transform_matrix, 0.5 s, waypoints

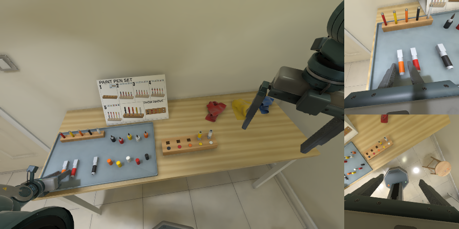R 393 -199 488, -1 0 -100, -34 -94 0, 128. L 312 629 24, 61 21 -77, 34 -94 0, 42. Base. Camera 131 16 809, 65 12 -75, 19 -98 0
right matrix: 0.939 -0.343 -0.005 0.393 -0.343 -0.939 -0.002 -0.199 -0.004 0.004 -1.000 0.488; gripper: 0.128
left matrix: 0.721 0.336 0.606 0.312 0.259 -0.942 0.214 0.629 0.643 0.003 -0.766 0.024; gripper: 0.042
base: 0.000 0.000 0.000

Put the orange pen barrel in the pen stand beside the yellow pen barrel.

right matrix: 0.939 -0.343 -0.005 0.394 -0.343 -0.939 -0.002 -0.198 -0.004 0.004 -1.000 0.488
left matrix: 0.721 0.336 0.606 0.311 0.259 -0.942 0.214 0.628 0.643 0.002 -0.766 0.025; gripper: 0.000
base: 0.000 0.000 -0.001
